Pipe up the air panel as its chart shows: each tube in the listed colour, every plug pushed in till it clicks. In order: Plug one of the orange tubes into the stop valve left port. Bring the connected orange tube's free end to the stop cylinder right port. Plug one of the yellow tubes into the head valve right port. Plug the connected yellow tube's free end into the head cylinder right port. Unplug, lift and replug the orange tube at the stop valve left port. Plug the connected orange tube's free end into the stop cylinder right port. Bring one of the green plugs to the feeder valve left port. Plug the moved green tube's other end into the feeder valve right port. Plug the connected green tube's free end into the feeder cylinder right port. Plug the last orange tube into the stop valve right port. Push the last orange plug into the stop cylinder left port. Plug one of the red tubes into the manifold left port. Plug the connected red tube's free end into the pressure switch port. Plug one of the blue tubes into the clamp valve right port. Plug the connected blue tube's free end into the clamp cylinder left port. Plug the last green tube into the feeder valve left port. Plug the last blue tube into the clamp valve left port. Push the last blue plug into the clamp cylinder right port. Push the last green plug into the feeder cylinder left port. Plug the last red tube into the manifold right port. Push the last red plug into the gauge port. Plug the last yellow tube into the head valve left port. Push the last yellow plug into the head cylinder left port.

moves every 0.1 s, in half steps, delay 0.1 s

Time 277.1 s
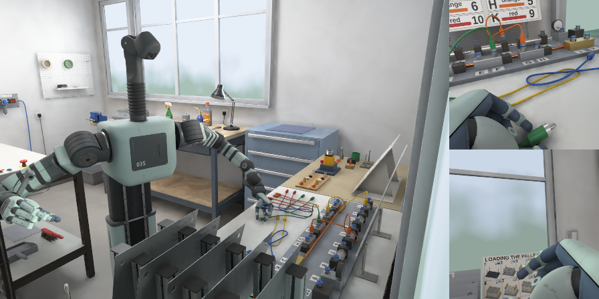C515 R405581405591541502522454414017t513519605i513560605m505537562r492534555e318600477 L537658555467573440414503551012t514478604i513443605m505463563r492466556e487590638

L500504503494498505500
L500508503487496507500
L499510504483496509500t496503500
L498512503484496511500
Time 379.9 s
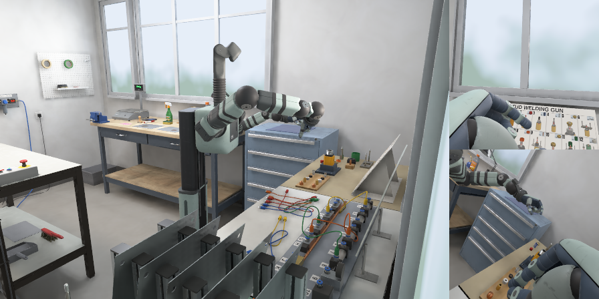C515 R585578601476591533536477590000t511533603i516542605m505537557r492535550e519529548 L616581711530541414411545491017t513481605i513440605m506463562r492466555e517601765

Ri500500499
Ri500501500
Ri500501500
Rt501503499
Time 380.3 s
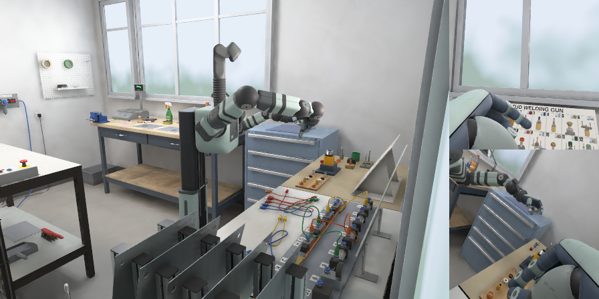C515 R585578601476591533536477590000t511533603i516541605m505537557r492535550e519529548 L616581711530541414411545491017t513481605i513440605m506463562r492466555e517601765

hold
hold
hold
hold
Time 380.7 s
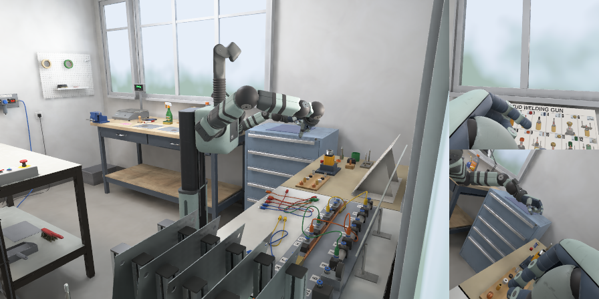C515 R585578601476591533536477590000t511533603i516541605m505537557r492535550e519529548 L616581711530541414411545491017t513481605i513440605m506463562r492466555e517601765

hold
hold
Ri500501500
hold
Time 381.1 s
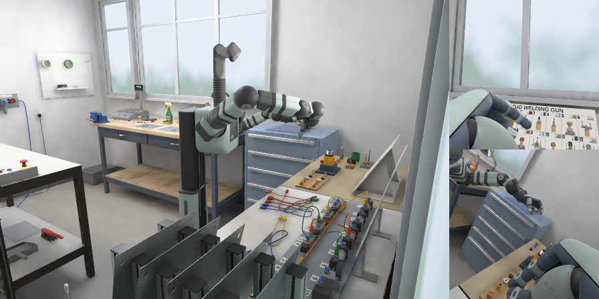C515 R585578601476591533536477590000t511533603i516541605m505537557r492535550e519529548 L616581711530541414411545491017t513481605i513440605m506463562r492466555e517601765

hold
hold
hold
hold
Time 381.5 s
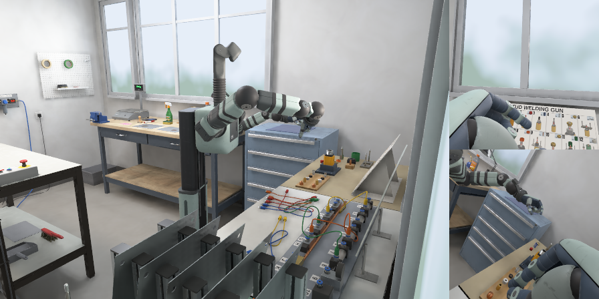C515 R585578601476591533536477590000t511533603i516541605m505537557r492535550e519529548 L616581711530541414411545491017t513481605i513440605m506463562r492466555e517601765

hold
Ri500501500
hold
hold
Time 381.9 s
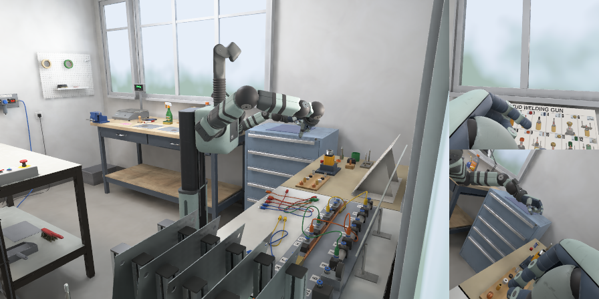C515 R585578601476591533536477590000t511533603i516541605m505537557r492535550e519529548 L616581711530541414411545491017t513481605i513440605m506463562r492466555e517601765

hold
hold
hold
hold
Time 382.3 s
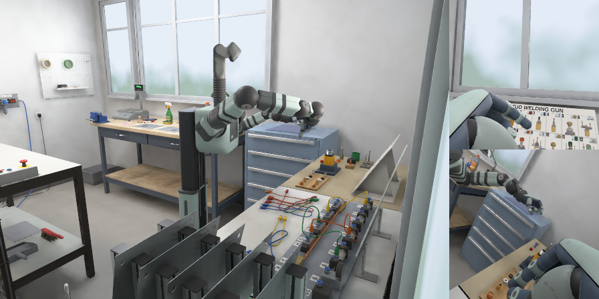C515 R585578601476591533536477590000t511533603i516541605m505537557r492535550e519529548 L616581711530541414411545491017t513481605i513440605m506463562r492466555e517601765

hold
hold
B501499499
B501498497
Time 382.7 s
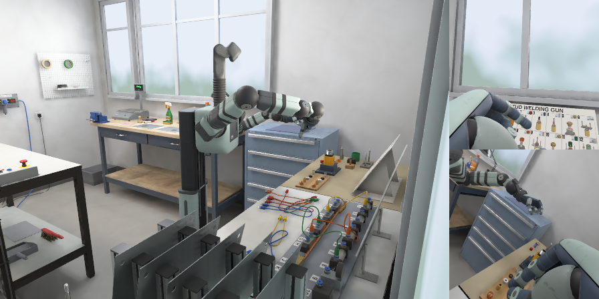C515 R585578601476591533536477590000t511533603i516541605m505537557r492535550e519529548 L616581711530541414411545491017t513481605i513440605m506463562r492466555e517601765

B501498497
hold
hold
R496498502
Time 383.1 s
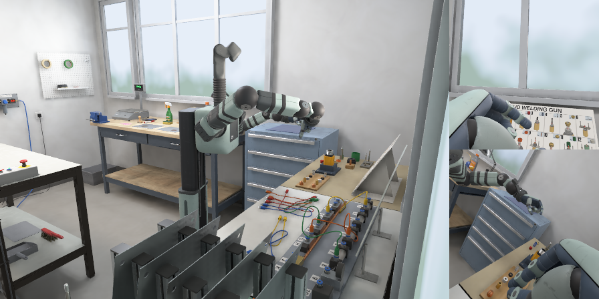C515 R585578599476591534537477590000t511533603i516541605m505537557r492535550e518529547 L616581709530541414411545491017t513481605i513440605m506463562r492466555e518601764

Rt500503499
hold
hold
hold
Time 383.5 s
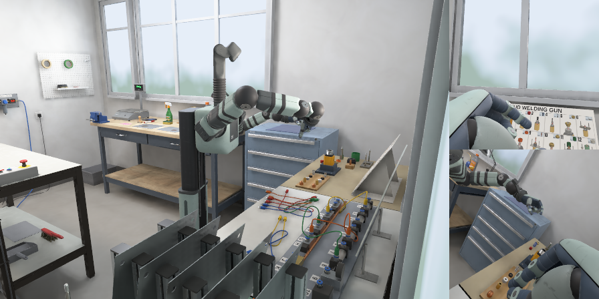C515 R585578600476591534537477590000t511533603i516541605m505537557r492535550e518529547 L616581709530541414411545491017t513481605i513440605m506463562r492466555e518601764

hold
Ri500501500
hold
hold
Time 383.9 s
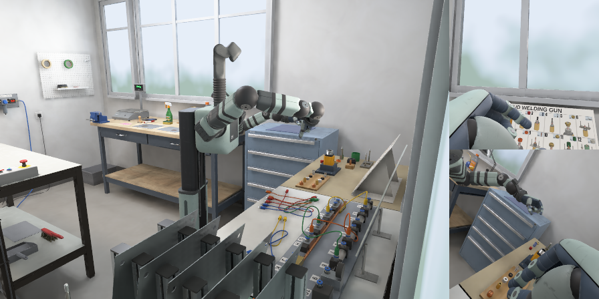C515 R585578599476591534537477590000t511533603i516541605m505537557r492535550e518529547 L616581709530541414411545491017t513481605i513440605m506463562r492466555e518601764

R490520507500502503500t501501499i501503500r500500501
R481544515500504507500t501493500i500510502m500500502r500500502
R475564523502508511500t500484501i499521503m500500504r500499504
R470580533502510514500t500483501i498524502m500500505r500499504
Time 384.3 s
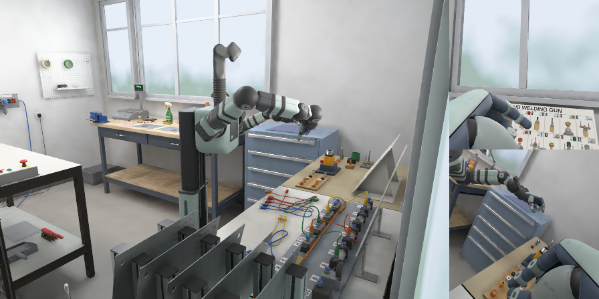C515 R583582601474590534539478589000t511532603i516542605m505537558r492535551e518529547 L616581709530541414411545491017t513481605i513440605m506463562r492466555e518601764

R468590536501510516500t500489500i497518500
R468594539501510516500i498509499
R468596539502510517500t501500500i499502498
R466596537502510517500i499498498
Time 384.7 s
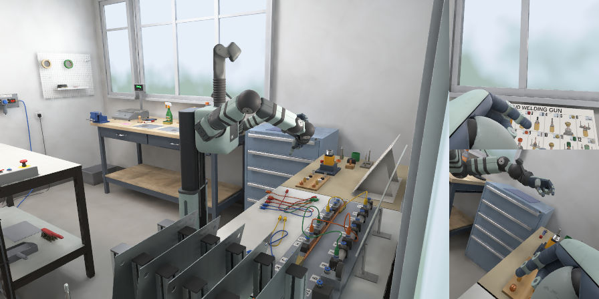C515 R576604610465586537549483585021t512516604i514563607m505537563r492534555e523536547 L616581709530541414411545491017t513481605i513440605m506463562r492466555e518601764

R466596537501512516500
R468596536499512517500t500501500
R470598533502510517500i500499500
R475600529502510517500i500499500e534576505
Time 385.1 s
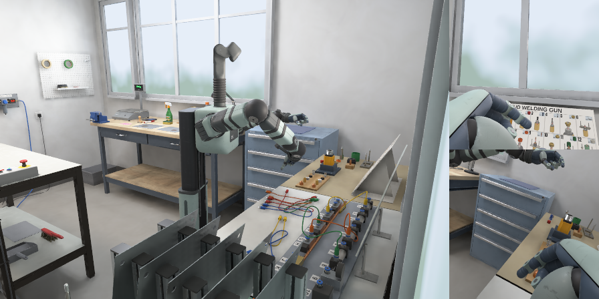C515 R570622618458581541557489581019t512517604i513561606m505537563r492534555e529543548 L616581709530541414411545491017t513481605i513440605m506463562r492466555e518601764

R480598523501510516500t500501501e530578507
R485590513500510513500t501502501e524570511
R491572506500508510500
R494552501501506508500
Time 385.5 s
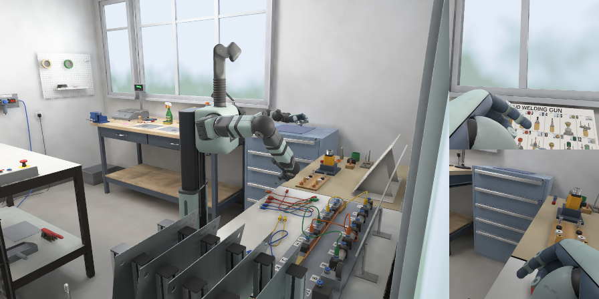C515 R565643623452575545564495577018t512518605i513560606m505537563r492534555e535559550 L616581709530541414411545491017t513481605i513440605m506463562r492466555e518601764

R497526500
hold
hold
hold
